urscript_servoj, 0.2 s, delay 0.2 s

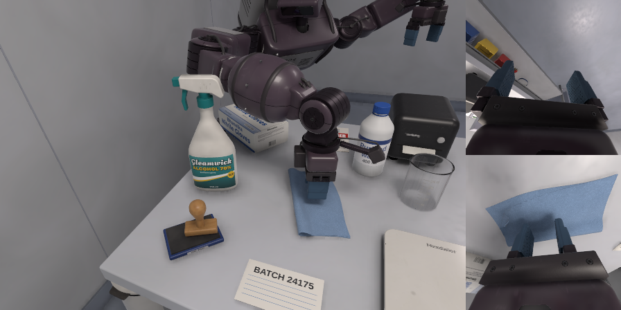R joints 136 71 -92 68 -78 82 -36, 897 -332 37, 0 1 -100, 88 -48 0, 40. L joints 82 119 -11 133 -58 92 -126, 552 316 195, 0 0 -100, 0 100 0, 94. Torso joints 22. Camera 1266 -631 422, -80 26 -55, 35 93 -7
servoj([2.3743, 1.2423, -1.6128, 1.1830, -1.3611, 1.4324, -0.6271]) # right
rq_move(146) # right
servoj([1.4337, 2.0771, -0.1841, 2.3161, -1.0131, 1.6094, -2.1992]) # left
rq_move(0) # left
set_torso([0.022])

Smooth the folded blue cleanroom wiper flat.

servoj([2.3755, 1.3265, -1.5957, 1.3321, -1.3005, 1.4217, -0.0286]) # right
rq_move(255) # right
servoj([1.4297, 2.0732, -0.1793, 2.3161, -1.0147, 1.6119, -2.1966]) # left
